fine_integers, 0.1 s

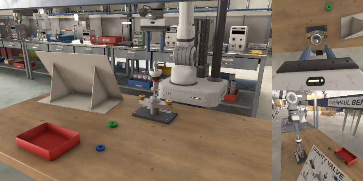R 454 8 296, 0 0 -100, 1 -100 0, 50. Base. Camera 1275 421 420, -81 -50 -31, -52 85 -1
45392,785,29557,31365,225,-42,4966,0,0,0

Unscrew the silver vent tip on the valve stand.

45630,1268,27938,31421,234,-10,4966,21,3,-3
